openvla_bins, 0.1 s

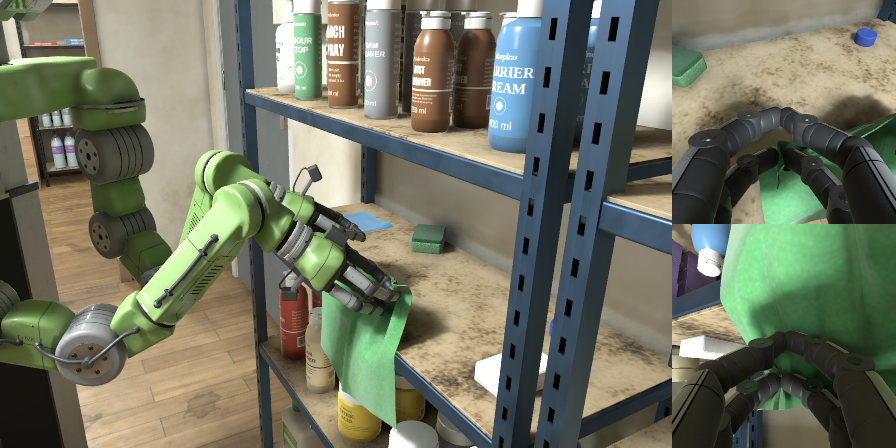R 74 115 835, 82 54 19, 1 -34 94, 0, tips 18 -3 147, 18 6 149, -18 4 147, -18 -10 147. L 29 35 962, 86 46 24, 8 34 -94, 0, tips 18 2 147, 18 -7 148, -18 -10 148, -18 5 148. Camera 452, 0 -94 -34

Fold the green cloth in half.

139 128 133 126 125 129 0 128 128 128 128 128 128 128 128 128 128 128 128 140 127 133 128 126 129 1 128 128 128 128 128 128 128 128 128 128 128 128
